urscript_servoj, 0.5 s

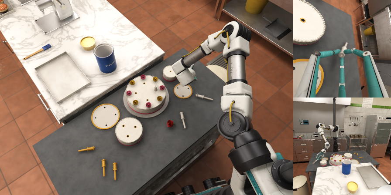R joints 58 121 -115 104 -134 62 20, -102 -779 47, -44 -56 -71, -90 26 35, 12, tips 0 -12 199, 10 7 198, -12 6 200. Torso joints 442. Base. Camera 398 22 1258, -12 -50 -86, -96 28 -3
servoj([1.0196, 2.1139, -2.0007, 1.8117, -2.3430, 1.0735, 0.3403])
rq_move(237)
set_thumb([0.000, -0.012, 0.199])
set_index([0.010, 0.007, 0.198])
set_middle([-0.012, 0.006, 0.200])
set_torso([0.442])
set_base([0.000, 0.000, 0.0000])

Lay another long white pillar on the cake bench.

servoj([1.0404, 2.0414, -2.0645, 1.7836, -2.3617, 1.0650, 0.4121])
rq_move(255)
set_thumb([0.000, -0.004, 0.196])
set_index([0.003, 0.001, 0.196])
set_middle([0.000, 0.002, 0.196])
set_base([0.000, 0.000, -0.0002])
